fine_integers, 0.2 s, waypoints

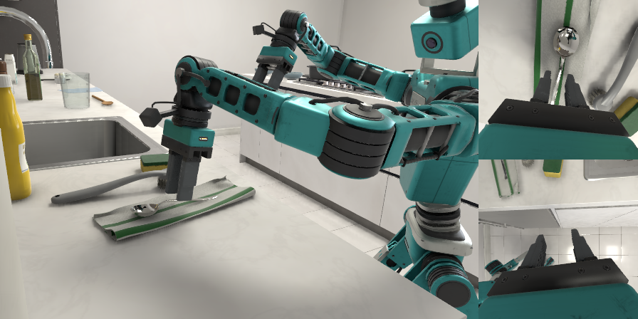R 480 -42 1085, 29 41 -87, 80 -59 0, 51. L 544 365 946, 11 14 -98, 81 -59 1, 30. Camera 287 962 1210, 23 -93 -30, -97 -25 4
47998,-4170,108523,-25214,-12719,-6742,5075,54401,36537,94591,-27281,-13812,-2435,2968

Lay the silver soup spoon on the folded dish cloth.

47975,-4200,108536,-25213,-12717,-6747,5075,53254,35952,98303,-27276,-13810,-2436,3374
